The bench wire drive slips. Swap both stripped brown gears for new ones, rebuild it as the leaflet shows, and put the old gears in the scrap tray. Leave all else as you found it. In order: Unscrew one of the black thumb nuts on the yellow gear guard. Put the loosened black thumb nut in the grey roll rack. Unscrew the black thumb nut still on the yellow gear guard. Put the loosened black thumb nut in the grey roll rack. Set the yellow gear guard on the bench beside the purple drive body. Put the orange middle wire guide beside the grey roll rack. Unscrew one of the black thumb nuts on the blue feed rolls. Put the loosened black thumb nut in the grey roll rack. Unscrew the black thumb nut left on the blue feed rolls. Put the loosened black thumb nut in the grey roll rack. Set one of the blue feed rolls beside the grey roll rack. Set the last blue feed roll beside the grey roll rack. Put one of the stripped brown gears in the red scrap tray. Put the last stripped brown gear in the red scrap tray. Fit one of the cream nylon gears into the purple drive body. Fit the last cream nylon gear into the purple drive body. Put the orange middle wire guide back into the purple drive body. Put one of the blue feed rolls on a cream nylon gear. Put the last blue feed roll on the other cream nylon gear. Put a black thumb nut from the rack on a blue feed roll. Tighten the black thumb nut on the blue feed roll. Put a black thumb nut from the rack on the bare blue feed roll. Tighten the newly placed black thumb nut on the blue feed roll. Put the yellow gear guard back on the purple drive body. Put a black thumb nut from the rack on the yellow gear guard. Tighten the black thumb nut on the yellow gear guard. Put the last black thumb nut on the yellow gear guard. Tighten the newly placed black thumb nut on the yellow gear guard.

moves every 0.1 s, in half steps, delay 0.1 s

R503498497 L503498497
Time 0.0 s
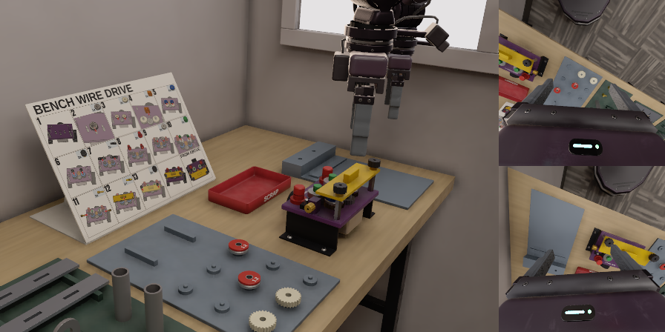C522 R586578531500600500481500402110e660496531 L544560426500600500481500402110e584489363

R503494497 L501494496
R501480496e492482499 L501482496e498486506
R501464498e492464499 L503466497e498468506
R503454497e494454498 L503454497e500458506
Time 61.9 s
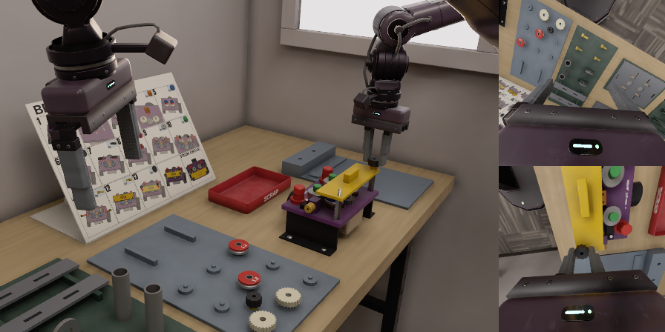C522 R575603512500600500410500544026e643504502 L464562388511599509477511403110e500477321

R501498498500480500500
hold
R501498496500500500500
R501498496500500500515
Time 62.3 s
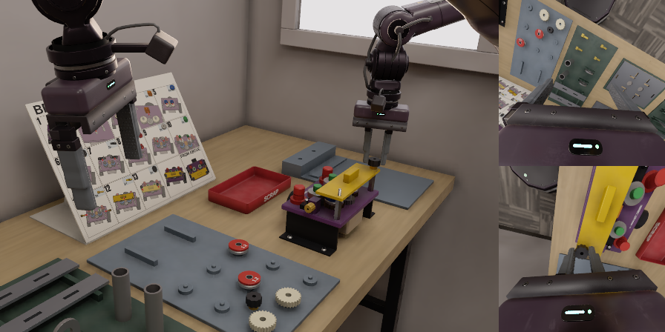C522 R575603512500600500404500527026e642503502 L464562388511599509477511403110e500477321

R501498496500502500508
R501498496500504500500
R501498496500508500500
R503498497500518500500
R503498499500556500500
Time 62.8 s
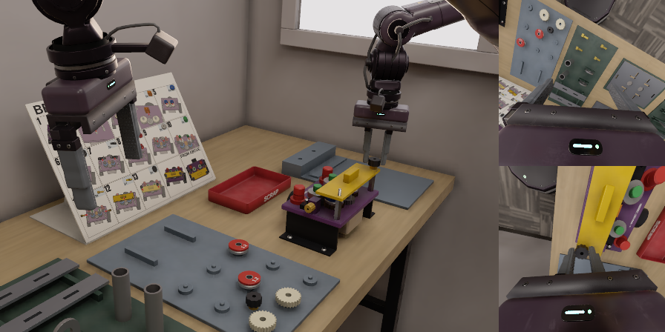C522 R575603512500600500405500530033e642503502 L464562388511599509477511403110e500477321

R503498499500594500500
R501500498500610500500e495506502
R501500498500614500500
R501498498500614500500
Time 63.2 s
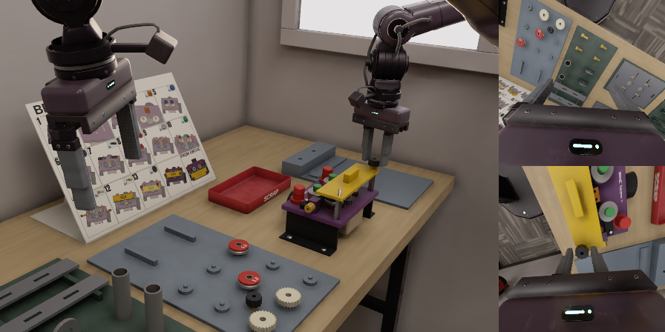C522 R575603512500600500440500580034e643505502 L464562388511599509477511403110e500477321

R501498496500614500500e491500501
R501498498500614500500
R501498498500612500500
R503498499500614500500
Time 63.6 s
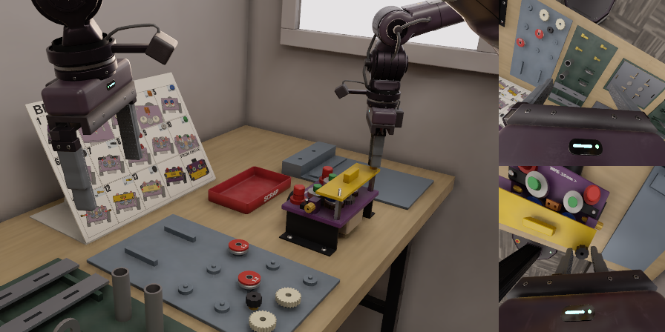C522 R575602512500600500534500594034e643507502 L464562388511599509477511403110e500477321

R501496498502614501500
R501498498500614500500
R501498498500614500500e493500501
R501498498500612500500
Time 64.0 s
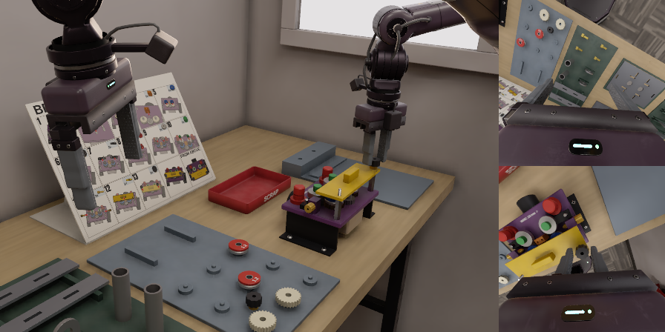C522 R575602512500600500594500534034e644508502 L464562388511599509477511403110e500477321

R500498496500604500500
R501498496501566498500
R501498498500522500500
hold
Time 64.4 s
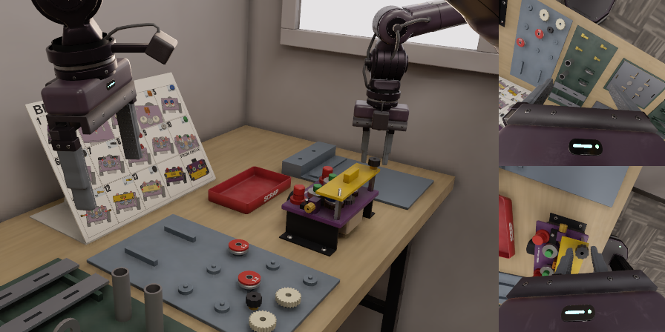C522 R575602512500600500597500474034e644509502 L464562388511599509477511403110e500477321

hold
R503498499500498500486
R503498499500496500500
R501498498500492500500
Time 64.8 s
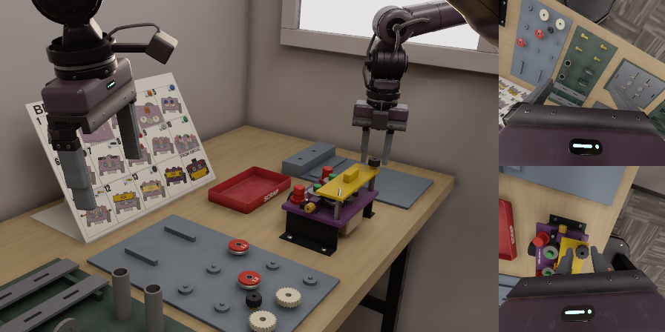C522 R575602512500600499596500473034e644509502 L464562388511599509477511403110e500477321

R501498496500480500500
R501498496500444500500
R501498498502406501500e491490501
R501498498502390501500
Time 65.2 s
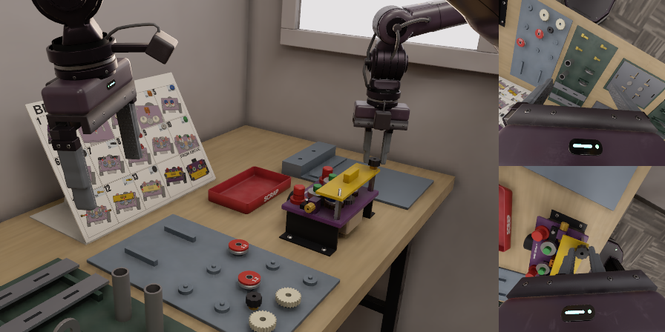C522 R575602512500600499600500496025e644509502 L464562388511599509477511403110e500477321

R501498498500386500500
R501498496500386500500
R501498496500386500500e493490501
R501496496500386500500
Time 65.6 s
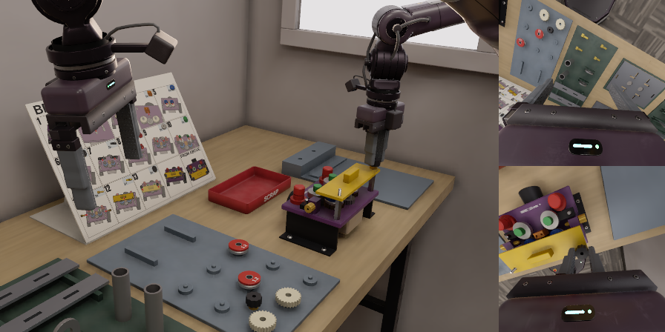C522 R575602512500600500568500573025e643508502 L464562388511599509477511403110e500477321

R501496496500386500500
R501496498500386500500
R503496499500386500500e491488501
R503494497500386500500
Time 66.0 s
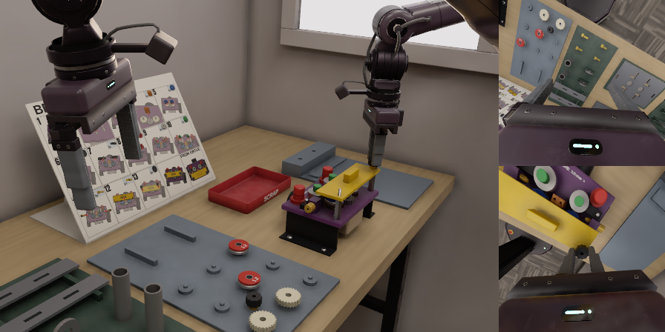C522 R575602512500600500476500597025e643505502 L464562388511599509477511403110e500477321

R503494497500386500500
R501494496500388500500
R501498498500396500500e487488501
R501498498500434500500
